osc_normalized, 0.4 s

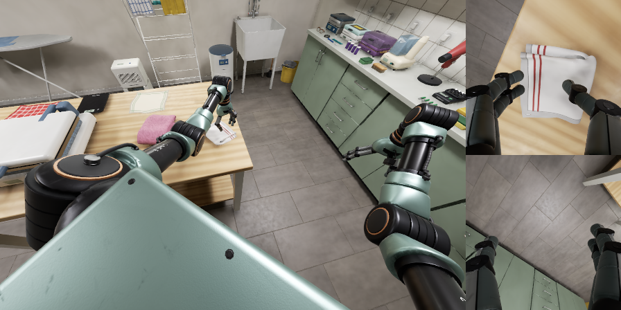R 657 -237 162, 0 0 -100, 0 100 0, 126, tips 0 -75 146, 12 74 147, -12 74 147. L 626 399 72, -2 -6 -100, -96 29 0, 54, tips 0 36 146, 12 -35 147, -12 -35 147. Camera 117 39 681, 49 30 -82, 53 -85 0

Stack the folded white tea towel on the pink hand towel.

[0.000, 0.000, 0.000, 0.000, 0.000, 0.000, -1.00, 0.000, 0.000, 0.000, 0.000, 0.000, 0.000, 0.000, 0.000, 0.000, -0.197, 0.273, -0.132, 0.078, -0.024, -0.013, 0.15, 0.000, 0.000, 0.000, 0.000, 0.000, 0.000, 0.000, 0.000, 0.000]
